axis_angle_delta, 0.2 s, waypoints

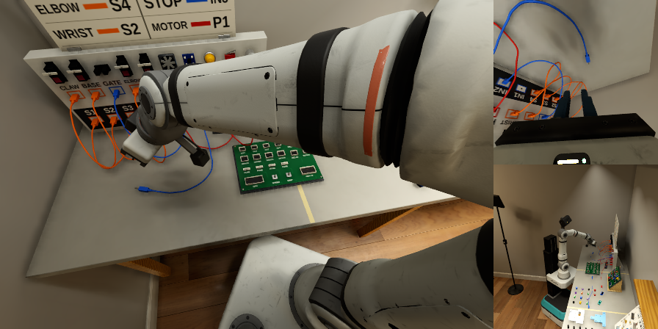R 166 484 149, 1 62 -78, -100 1 -1, 21. Base. Head 21 56. Camera -10 175 498, 52 20 -83, 36 -93 0

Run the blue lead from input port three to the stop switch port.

position: -3.2 1.0 -4.1; rotation: 0.03 0.07 1.00 9.0
base: 0.1 0.0 0.0
head: -0.1 0.0
